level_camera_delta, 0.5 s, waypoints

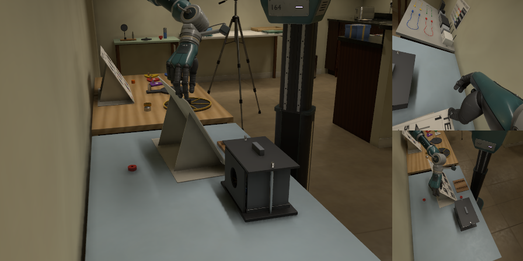R -31 272 1116, 0 100 -1, -38 -1 -92, 45, tips 15 17 124, 24 77 126, 7 78 126, -10 40 66, -22 39 60. Base. Camera 575, -1 33 94, 100 2 0

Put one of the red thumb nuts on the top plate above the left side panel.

R343518582500430501501t500500500i500500500m500500500r500500499l500501500 B500500500
